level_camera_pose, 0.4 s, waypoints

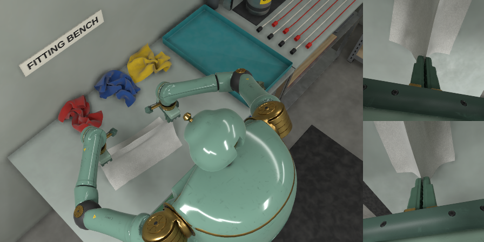R -47 1444 830, 0 100 1, -60 -1 80, 2. L -311 1444 631, 0 100 0, 59 0 -80, 2. Base. Camera 2330, 1 87 49, 100 -1 0
R488861457500600501440499580002 L422861408500600500559500420002 B500500500

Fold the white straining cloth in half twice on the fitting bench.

R490850457500600500440500580004 L424850407500600500560500420005
